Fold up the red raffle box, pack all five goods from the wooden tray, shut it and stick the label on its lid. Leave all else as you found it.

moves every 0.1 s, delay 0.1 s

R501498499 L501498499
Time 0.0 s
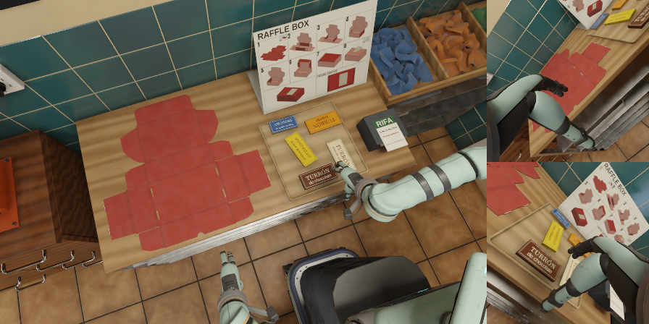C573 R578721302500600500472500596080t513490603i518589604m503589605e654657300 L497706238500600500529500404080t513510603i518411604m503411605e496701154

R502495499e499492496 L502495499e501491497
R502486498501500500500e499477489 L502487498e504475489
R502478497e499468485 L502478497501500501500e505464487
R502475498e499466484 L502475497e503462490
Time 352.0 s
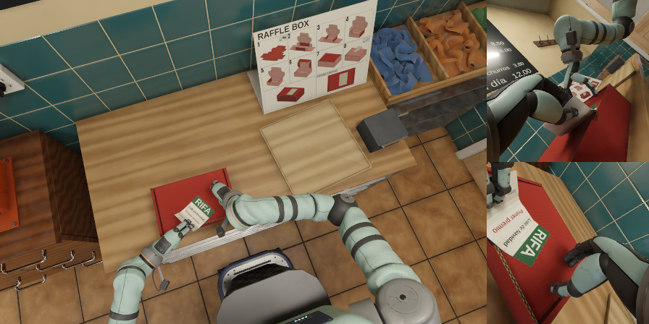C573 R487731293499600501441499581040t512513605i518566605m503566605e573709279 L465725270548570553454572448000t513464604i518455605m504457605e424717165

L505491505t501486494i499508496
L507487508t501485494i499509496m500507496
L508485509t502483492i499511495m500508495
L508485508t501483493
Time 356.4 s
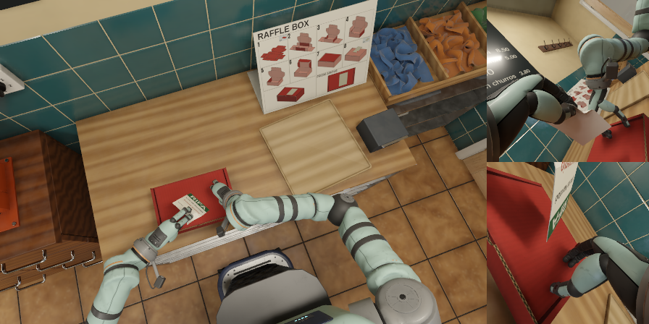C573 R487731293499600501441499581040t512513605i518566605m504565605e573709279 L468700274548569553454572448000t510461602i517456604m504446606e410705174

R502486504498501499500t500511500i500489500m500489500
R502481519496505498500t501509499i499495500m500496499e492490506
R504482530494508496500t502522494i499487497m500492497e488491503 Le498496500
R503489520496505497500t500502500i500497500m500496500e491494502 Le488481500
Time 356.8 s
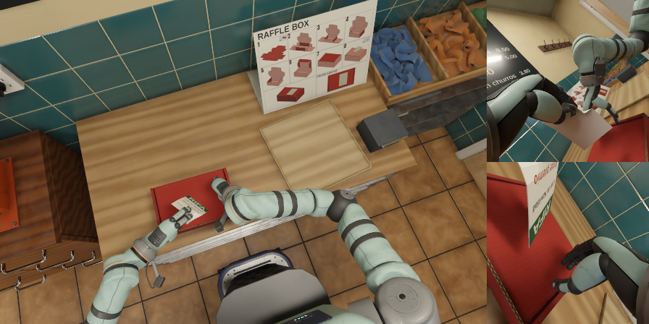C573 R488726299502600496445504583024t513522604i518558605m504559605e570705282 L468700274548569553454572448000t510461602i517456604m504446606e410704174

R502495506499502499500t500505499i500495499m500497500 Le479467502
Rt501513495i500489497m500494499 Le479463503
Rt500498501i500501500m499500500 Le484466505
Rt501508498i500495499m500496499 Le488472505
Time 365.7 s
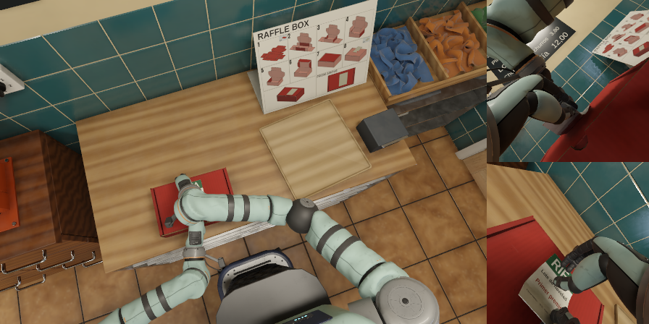C573 R459728298501600498459502591018t513523604i517554605m504554605e544699274 L471728283493561579498579438000t509460602i517457604m504446606e412705195

R497505498e498497500
R502506499e501500501
R502506499e501500501
hold
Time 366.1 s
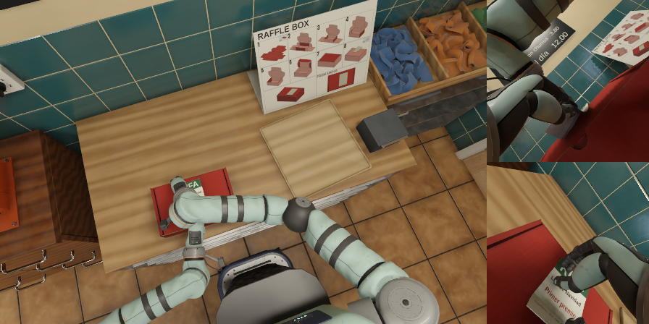C573 R457730297500600498459502591017t512524605i517554605m504554605e541696274 L471728283493561579498579438000t509461602i517457604m504447606e412705195

R502503500 L501498499
R502498500i500501501
R504493501t501500500
R515492504
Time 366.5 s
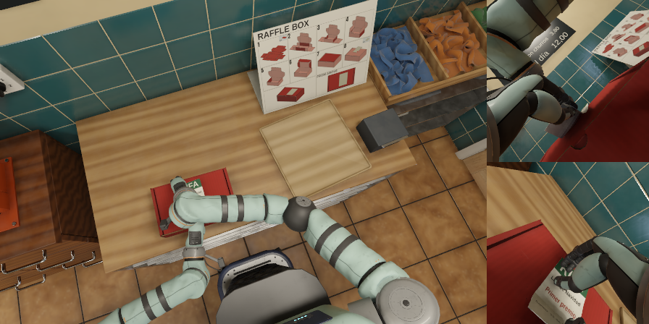C573 R457730297501600498459502591017t512524605i517555606m504554605e542695275 L471728283493561579498579438000t509461602i517457604m504447606e412705195

R524495506
R518501504
R507505501
R501506499
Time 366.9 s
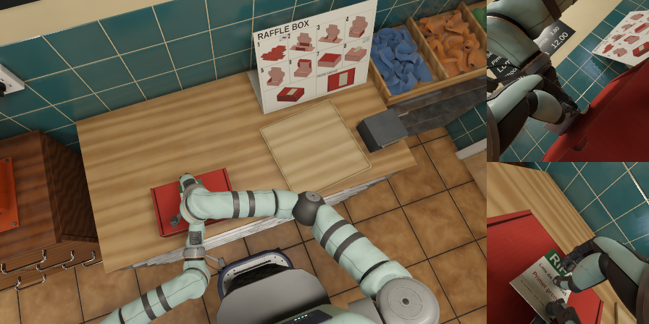C573 R464730299500600498459501591017t513524604i517555606m504554605e548697278 L471728283493561579498579438000t509461602i517457604m504447606e412705195

R500506498
R501506499t500499500
Ri501499499
hold
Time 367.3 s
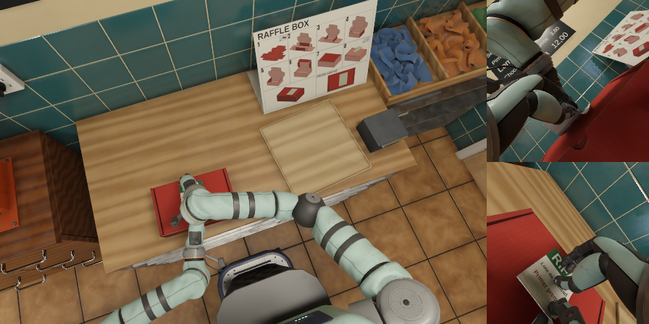C573 R463730299500600499458501591017t513525604i517555606m504554605e548698278 L471728283493561579498579439000t509461602i517457604m504447606e412705195

Rt500499501
hold
Rt501502500i500498500m500499500
Rt500499500i500501500m500501500 Lt504496499i500504498
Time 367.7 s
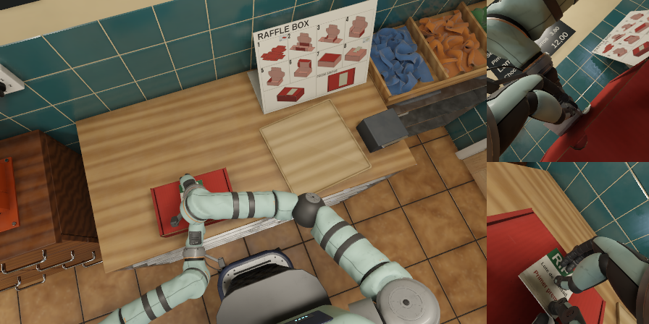C573 R463730299500600498458502591016t512525604i518554605m504554605e547697278 L471728283493561579498579438000t509461602i517457604m504447606e412705195

Rt501498501 Lt501499500i500501500
Rm500501500 Lt500501500i500499500m500499500
Lt500502500i500499500m500498500
Lt500502500i500498500m500498500
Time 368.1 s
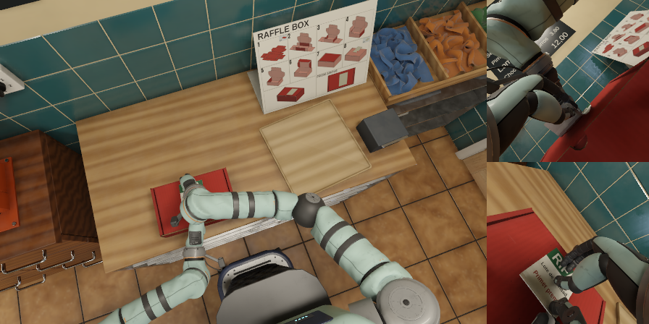C573 R463730299500600498458502591016t512525604i518554605m504555605e547697278 L471728283493561579498579439000t509461602i517456604m504446606e412705195

Lt501503500i500497500m500497500
Rt500498501 Lt501510501i500492500m500495500
Ri499500501 Lt503516502i500489501m500495500
Rt501497501 Lt504519502m499498499
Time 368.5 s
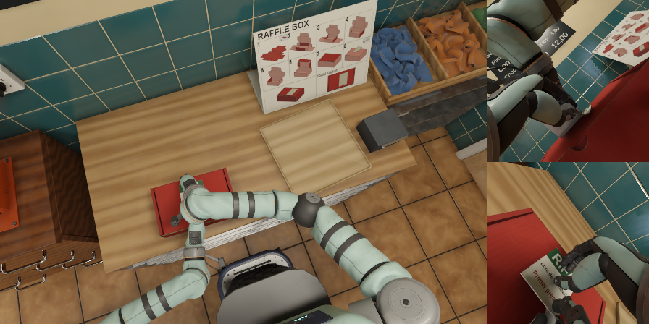C573 R463730299500600498458502591017t513525604i518555605m504555605e547697278 L471728283493561579498579439004t509464602i517451604m504442606e412705195

Lt506521503m499502499
Lt503510501
Lt501500501m500503500
Rt500499500 Lt499496500m500504499
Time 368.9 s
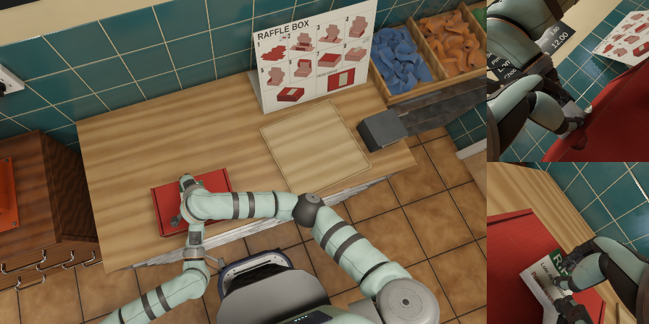C573 R463731299500600499458501591018t513523605i517553605m504554605e548698278 L471728283493561579498579439026t513481604i517444605m503441606e411705195

hold
Ri501502501 L501499498m500504499
hold
Ri501503501 Lm500505498
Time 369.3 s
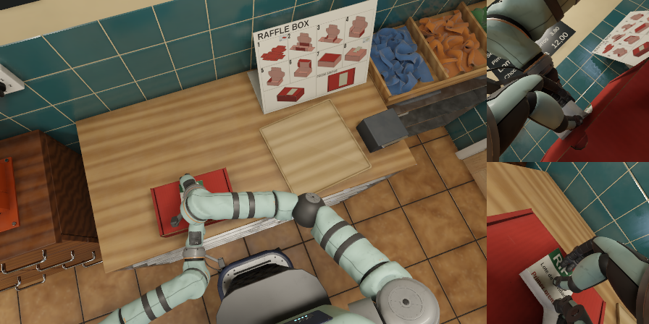C573 R463731299500600499458501591018t513523605i518553605m504554605e548698278 L471728283493561579498579439023t513478604i517444605m503441606e411705195

hold
Rt499500500 Lm501506498
L501498498m501506498
Ri500504501 L502496496m501507498
Rt499501500 L503494494
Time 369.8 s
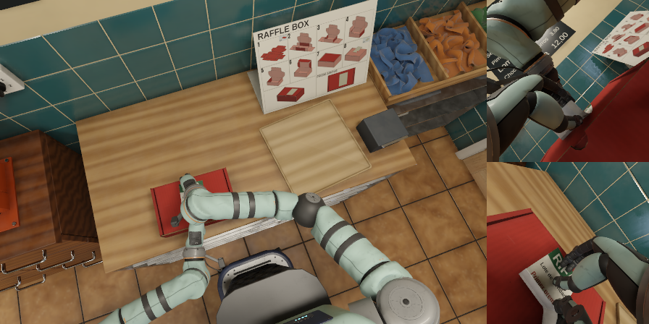C573 R463731299500600499459501591018t513523605i518553605m504555605e548698278 L471728283493561579498579438023t513478604i517444605m504441606e411705195

Rm500500501 L504493492m500508497
Rt499501499i500505501 L503493492m500509496
Rt499501499 L502495496m500507497
Lm500498501
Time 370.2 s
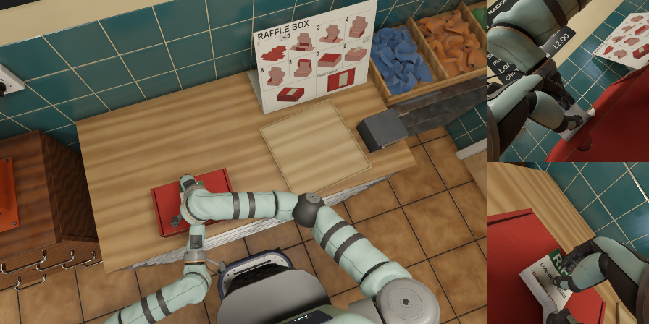C573 R463731299500600499458501591017t513524604i518554605m504555605e548698278 L472725280493561579498579438020t513478604i517444605m504448603e411705193

Lm500495502
hold
Ri500505502m499500501 L501499500
hold
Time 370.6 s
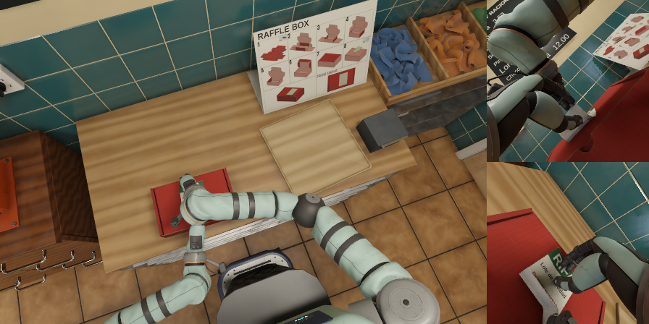C573 R463731299500600499458501591017t512524604i518553605m504554605e548698278 L472725280493561579498579439021t513478604i517444605m504445605e411705193

Ri500506502
hold
Ri501506501 L501500501
Rm500501501
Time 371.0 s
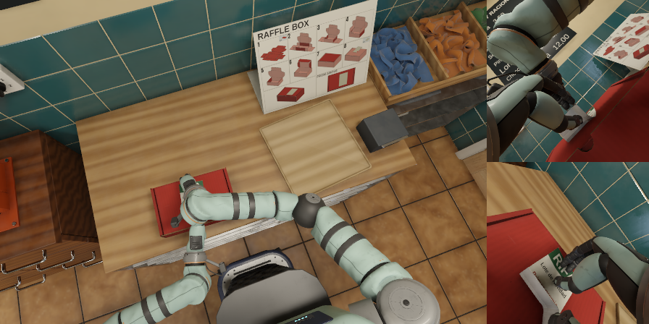C573 R463730299500600499458500591017t512524604i517553605m503554605e548698278 L472725280493561579498579439021t513478604i517444605m504444605e411705193

hold
Ri501507501
Rt500500501m501501501 L497496491498501500500
L491491475495504500500
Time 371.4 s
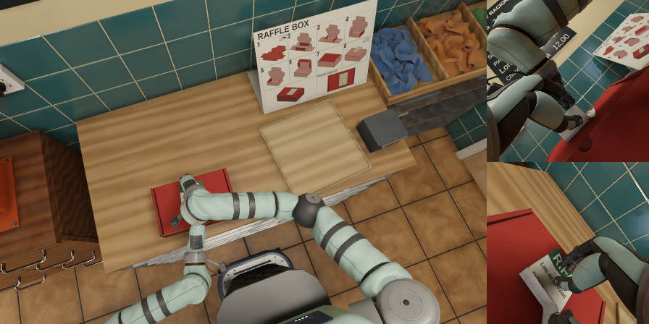C573 R463731299500600499458501591016t512524604i518553605m503554605e548698278 L472725280493562578498579438021t513478604i517444605m504444605e410704192

Rm500502501 L484490471492507500500
Ri500507502m500502501 L478494481489510500500
Ri500507502 L474496491487512500500
Rt501499500 L473496495486513500500
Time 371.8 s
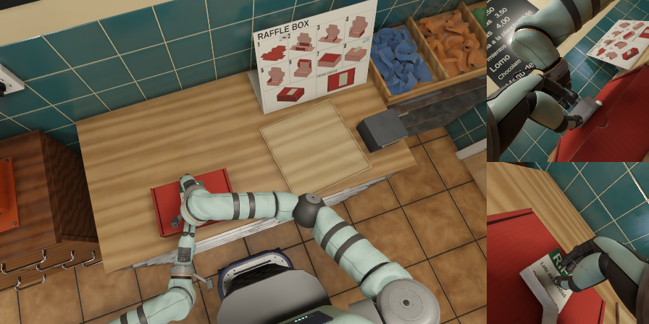C573 R464731299500600499458501591017t512525605i518554605m503554605e548698278 L465723270500570571492571430022t513478604i517444605m504444605e401689186

L473496495486513500500
Rm500502501 L475496496487513501500
L477496498488513502500
L480496502488514503500
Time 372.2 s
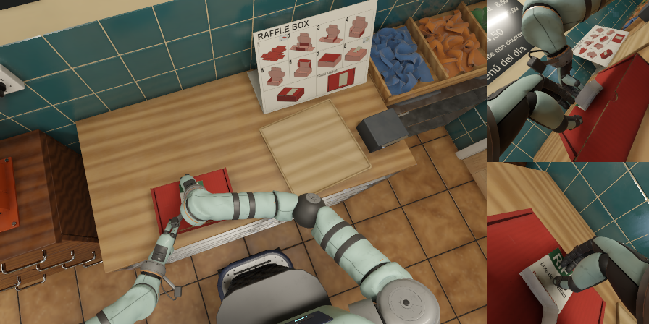C573 R463730299500600499458501591017t513524605i518554605m504554605e548698278 L454722267512583554476556420021t513478604i517444605m504444605e396664180

L483497506489514504500
L486497509491515505500
L488497511491515506500
L488497512491515507500e502478525
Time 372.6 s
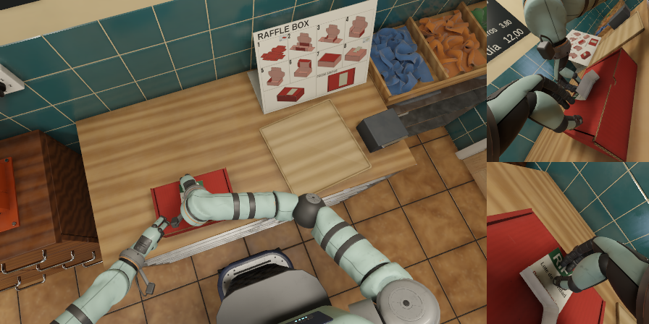C573 R463730299500600499458501591018t513524605i518554605m504554605e548698278 L445722269517592535453539421021t513478604i517444605m504444605e396650184

L488496512492516507500
L488497512492515507500
L489498512492515507500e501502519
L489498512491515507500e501507520
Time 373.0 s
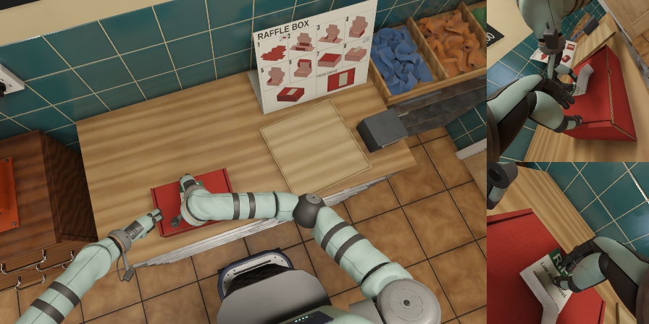C573 R463730299500600499458501591018t513524605i518554605m504554605e548698277 L440721273514597522435526429021t513478604i517444605m504444605e397647190

L489498512491515506500e503504523
L489497512492515506500
Ri500508502 L492497509494512506500
hold
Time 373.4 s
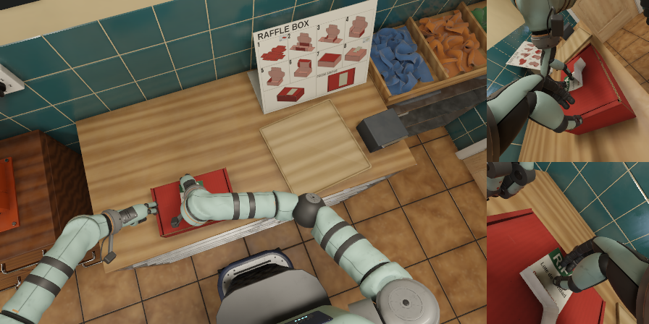C573 R463730299500600499458500591018t513524605i518554605m504554605e548698278 L435720278508599507418511444021t513478604i517444605m504444605e398648200

hold
Ri500508501 L500499499500500500500
hold
hold
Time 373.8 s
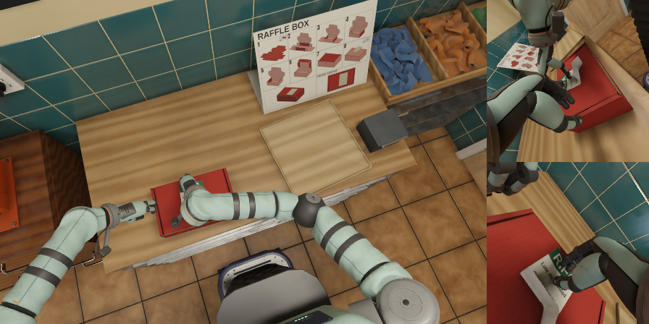C573 R463730299500600499458500591018t513524605i518555606m503555606e548698278 L434720279506600504415507448021t513478604i517444605m504444605e398648202

hold
R501505501496500498500
R501504501494500497500e494502494
Re495504493
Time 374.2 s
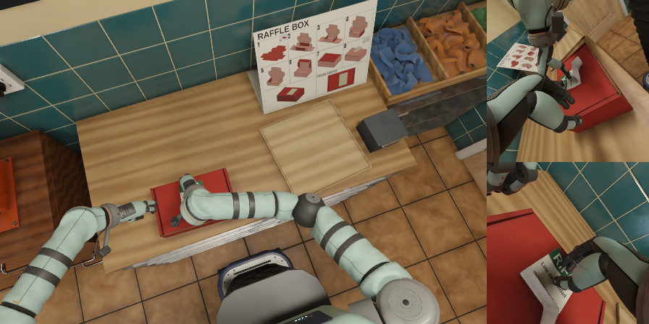C573 R463730299500600497458502591018t513524605i518554605m503555605e547698278 L434720279506600504415507448021t513478604i517444605m504444605e398648202

hold
R502505500499501499500m500501501
hold
Rt499494500i501507502
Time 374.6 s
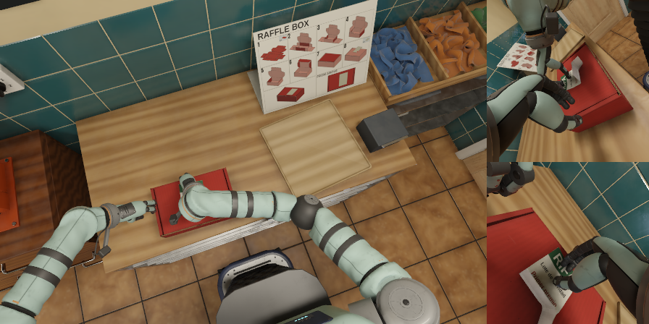C573 R463730299502600495459506591018t513524605i518555605m503555605e546698276 L433720279506600504415507448021t513478604i517444605m504444605e398648202

Rt497481500
Rt495475500
Rt495474498
Rt496479496
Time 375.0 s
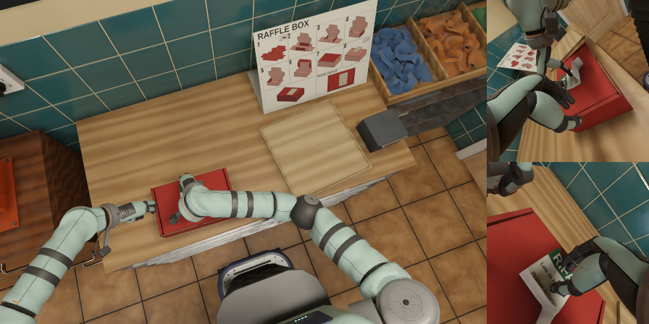C573 R463730299502600495459506591032t511509605i518555606m504555606e546698276 L434720279506600504415507448021t513478604i517444605m504444605e398648202

Rt497482495
Rt498487495
Rt499488495
Rt500489494
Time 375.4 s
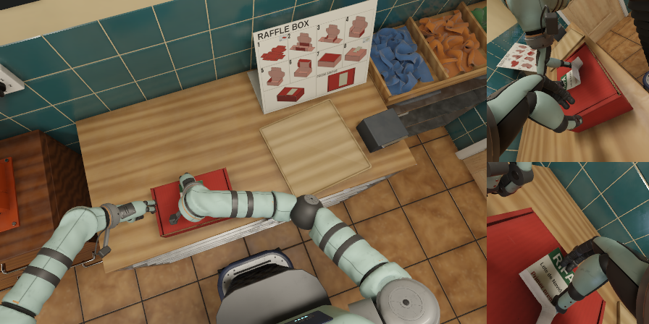C573 R463730299502600495459506591055t506487601i518554606m504555605e546698276 L434720279506600504415507448021t513478604i517444605m504444605e398648203

R501505499499500499500t501492496 L501499500
Rt502497499
Rt503501501
Rt504501501
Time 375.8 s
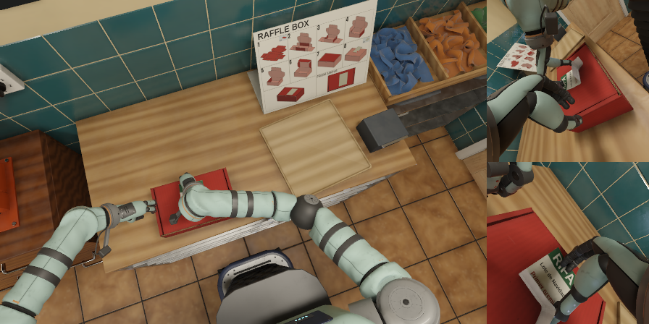C573 R463730299502600495459506591062t504479597i518554606m504554606e546698276 L434720279506600504415507448021t513478604i517444605m504444605e398648203

Rt501494497i500507501
Rt502499500
hold
Rt502502502
hold
Rt502499500
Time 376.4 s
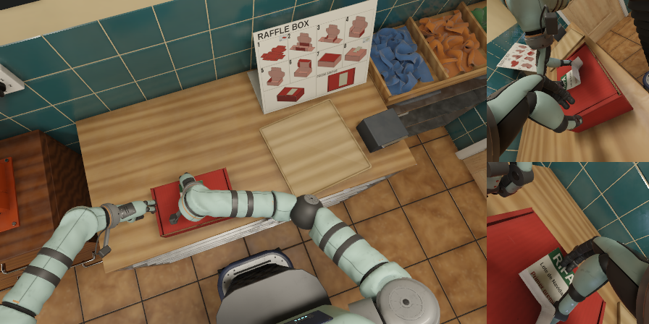C573 R463730299502600494458506591059t504482599i518554605m503554605e546698276 L434720279506600504415507448021t513478604i517444605m504444605e398648202

Rt501495498
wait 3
R501504500496500498500t509513505i500500501m500501500 L506500496504497495500t500496500i500505500m500505500
R501504500494500497500t509519505 L510501492508495489500e495516479
R501504500493501496500 L511501491510494487500t500496500i500505500m500505500e494522474
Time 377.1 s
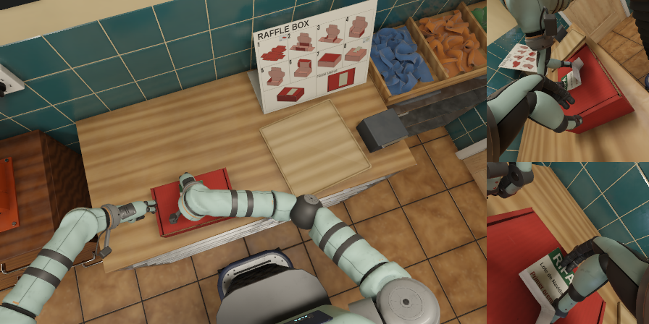C573 R463730299503600492458508590058t505483600i518554605m503554605e546697276 L435721278509599506416511447020t513477604i517445605m504444605e398649201

R501504499493501496500t504515502i500501500 L511502491510493487500t500496500i500506500m500505500e496522476
R502504499493500496500t501514501m500499500e491503493 L512503491510493487500i500505500m500505500e497523476
R502504499494500497500t500514500e492503493 L512502491510494487500t500497500i500506500m500505500e498527475
R502504498496500498500t500512500e495502497 L513503491510494488500t500496500i500506500m500505500e501536473
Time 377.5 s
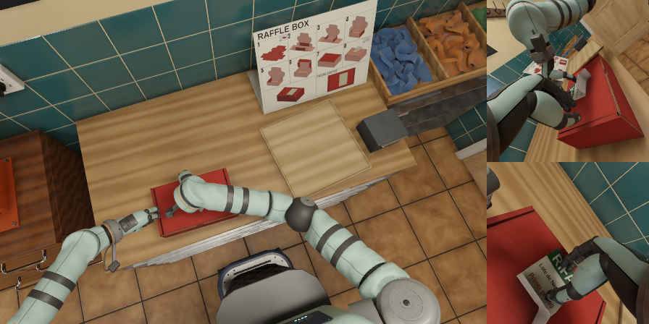C573 R463730300508598482459519589034t513506605i518552605m503554605e542697274 L440722275528593524428538442008t513472604i517452606m504452605e396661187

Rt500512500m500501501e498500497 L514502493510493488500i500506500m500505500e504542472
Rt500504500 L518505497510492488500t500496500m500505500e507545476
Rt501514497i500493498m500497499 L522507502510490489500t500496500m500503500e511549481
Rt503527491i499485494m500492497 L525509506510489491500t500496500e517555484
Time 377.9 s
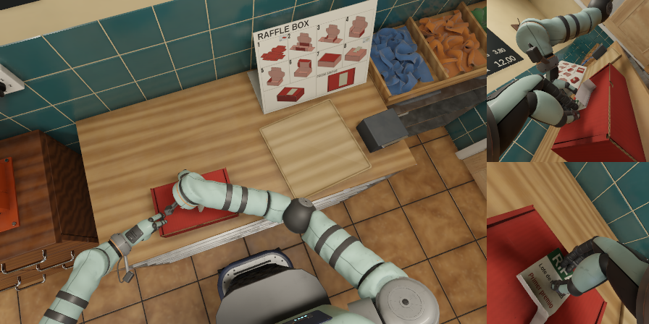C573 R463730300508598481459521589023t513518605i518552604m503553605e542697274 L446723273539583539441555442000t513469604i517458605m504457605e397674178

Rt504534485i499479490m500489495 L527509508510489492500t500495500e522556487
Rt503525488i499486493m500493497 L529508509510490493500t500498499i500501499m500501499e526553492
R502499499t499488505i501512504m500509503 L530507510508492494500t501491497i500505498m500503499e527547497
Rt500486506m500511505 L528505510504495496500t502486494i499509496m500505497
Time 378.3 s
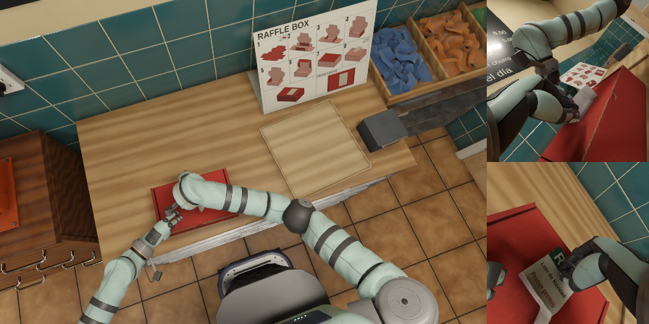C573 R463731299509598480460522589000t513538598i519543601m503544601e542697273 L459727278541570559460572443000t512467605i517459605m504459605e409702173

L524503509t503479491i499512494m500506497
Ri499510503m500507503 L514500505
Ri499509503m500506503
Ri499509502m500507502
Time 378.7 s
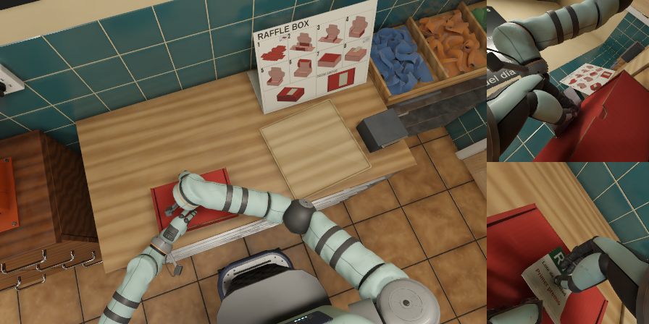C573 R463731299509598480459522589012t513525604i518549604m504551604e541697274 L467729281541567562463574444000t511465604i516460605m503460604e411705176

Ri500510502m500507502
Ri500510502m500507502
Ri500510503
Ri500510503m500505503
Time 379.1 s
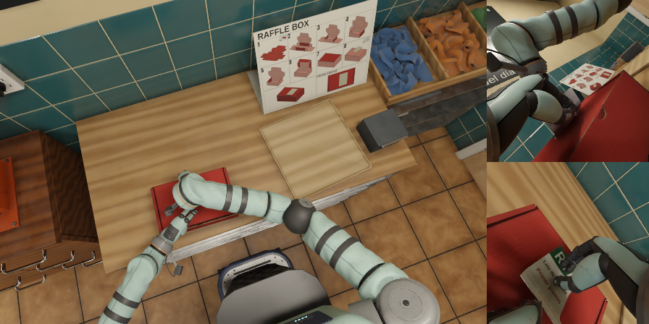C573 R463730299509598480459522589016t513524604i517552604m504554604e541697274 L467729281541567561463574444000t511464604i516459605m503460604e410705176

hold
Ri501509502m500504502
hold
L499499497
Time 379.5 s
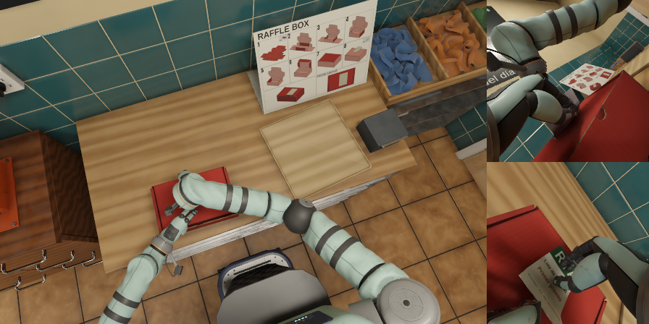C573 R463730299508598480459521589018t513524604i517554606m504556606e541697274 L467729281541567561463574444000t511464604i516459605m503460604e410705176

Ri501509501m500503501 L496499490
L494498484500501501500
Rm500502501 L491496482499501502500
Ri501509502 L486494482496503503500
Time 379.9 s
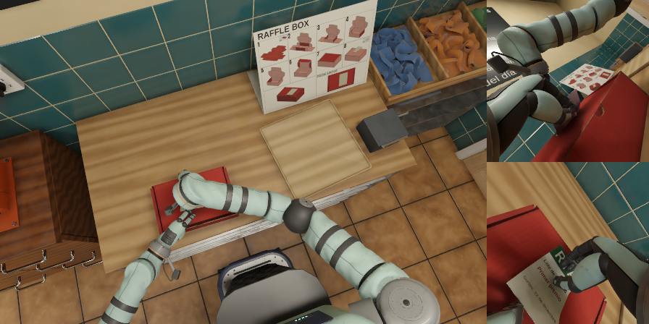C573 R463730299509598480459521589018t513524604i517554605m504556605e541697274 L465728277541568561462574444000t511464604i516459605m503460604e410704172

Ri501509502 L481492482492506505500
L479492487490508508500e479460501
Rm499501502 L479493495490509509500e481459511
L480493502490509510500e482458519
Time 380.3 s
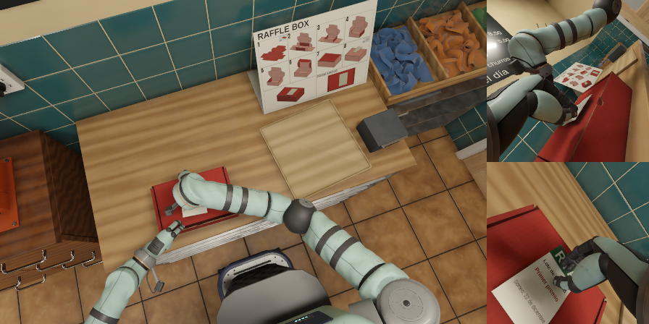C573 R463730299508598481459521589019t513524604i518554605m504556605e541697274 L457726269540577551452564440000t511464604i516459605m503460604e403691168

Rm499500501 L481492506490509511500e486461523
L482492507489509512500e490467524
Rm500501501 L482492507489509512500e493472522
L481492508490509511500
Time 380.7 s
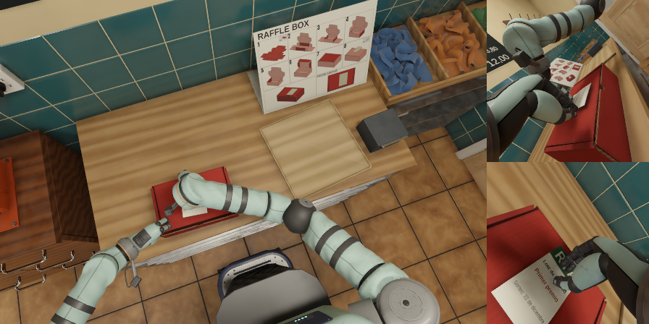C573 R463730299508598481459521589018t513524604i518554605m503555606e542697274 L448724270532589533434545440000t511464604i516459605m503460604e397674178

Ri501509501 L481492508490509511500
L482493508490509512500
Rm500501500 L483493508490509512500
L488494506493507508500
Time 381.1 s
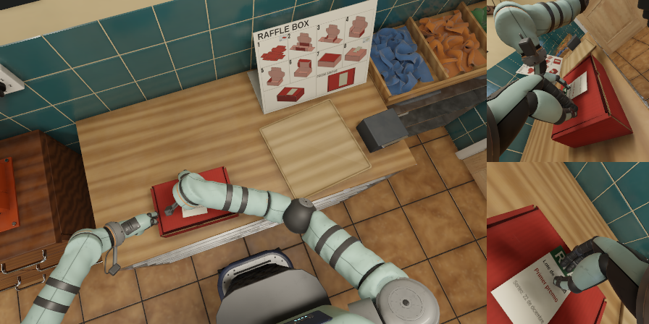C573 R463730299509598481459521589018t513524604i518554605m503554606e542697274 L438721273517598513419521446000t511464604i516459605m503460604e396666190

Ri501509502 L495496503497503504500
L500498500
hold
Rt500499500i501510502m501503501
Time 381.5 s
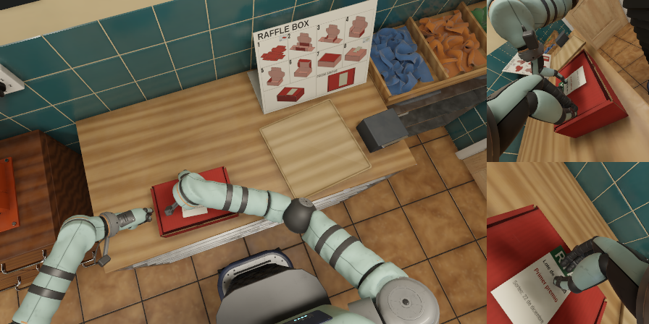C573 R463730299508598480459521589018t513524604i518555605m503554605e542697274 L435720274512599507415514449000t511464604i516459605m503460604e396665192

R502500499t500496500i501514501m501506500 L504500495502496498500
R502494499m501507500 L508503487505490495500
R502491495502503500500i500514501 L511503482507487493500
R503491487507507502500i500504500m499500500e503499502 L512503480508486493500
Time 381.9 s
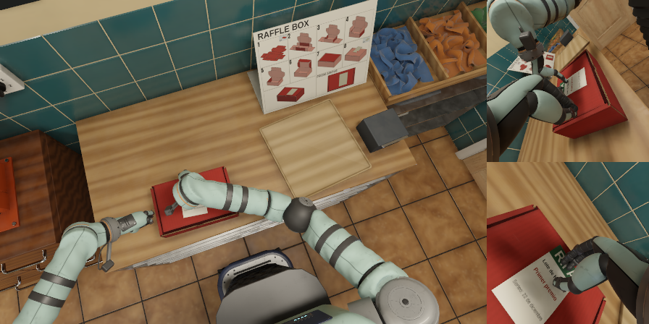C573 R463729299509598480460522589030t513521605i519566606m504560606e542696275 L437722271516598513422520441000t511464604i516459605m503460604e396664183

R504494483510510504500i499494500e505499504 L513503479508486493500
R505498483511511504500i499491499e503499503 L513503480508487492500
R504500483510510503500i499492499 L513504481508487492500
R503501485509509503500 L513505482508486493500
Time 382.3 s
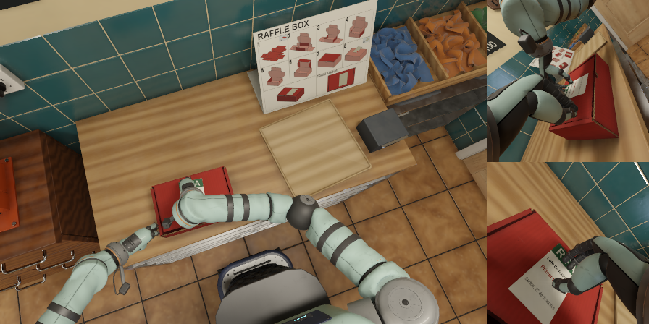C573 R464727293502600493472508596029t513520604i518563606m503560606e544696276 L442723264521594527436535431000t511464604i516459605m503460604e396662173

R502504489507506502500 L513506484508486493500
R502507495503503500500e498500498 L515506487508486494500
R502509499e499501499 L517508492508485495500
R502508500 L519509497509485497500
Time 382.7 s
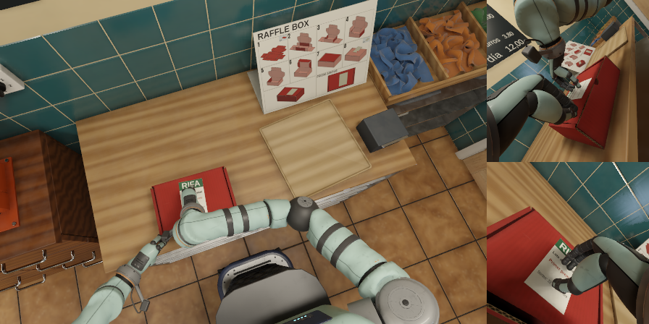C573 R465730289499600503481497598027t513520604i517559605m503559606e544697275 L448726257523586545459550424000t511464604i516459605m503460604e399669161

R501505500 L521510501509486498500e508538494
L522511503509486498500e513547494
R501500500 L521511503509485498500
R501494499m501499500 L522511504509485498500
